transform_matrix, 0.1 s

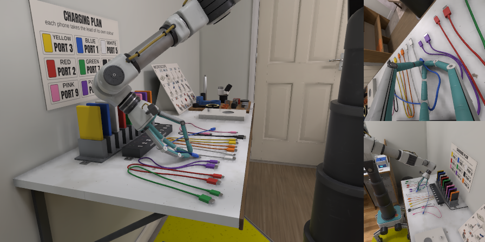R 404 -66 20, -64 -30 -71, 64 29 -71, 3, tips 0 -11 199, 6 3 200, -6 3 200. Base. Camera 214 562 286, 30 -92 -25, -95 -30 -2
matrix: -0.418 0.643 -0.641 0.404 0.908 0.294 -0.298 -0.066 -0.003 -0.707 -0.707 0.020; gripper: 0.003; thumb: 0.000 -0.011 0.199; index: 0.006 0.003 0.200; middle: -0.006 0.003 0.200
base: 0.000 0.000 0.000

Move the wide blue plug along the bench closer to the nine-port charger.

matrix: -0.418 0.643 -0.642 0.402 0.908 0.294 -0.297 -0.067 -0.002 -0.707 -0.707 0.024; middle: -0.004 0.002 0.199
